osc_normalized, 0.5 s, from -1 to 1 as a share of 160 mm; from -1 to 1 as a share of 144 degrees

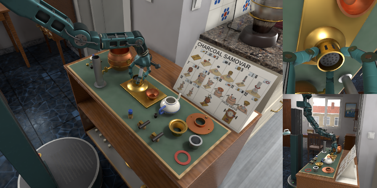R 550 -175 76, -27 5 -96, -95 16 27, 53, tips 0 -35 152, 30 17 152, -30 17 152. Base. Camera -19 -886 778, 48 57 -67, 77 -64 0

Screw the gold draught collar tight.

[0.002, -0.002, 0.000, -0.001, 0.001, -0.013, 0.23, 0.000, -0.106, 0.027, 0.120, 0.085, 0.047, -0.114, 0.078, 0.039, 0.000, 0.000, 0.000]
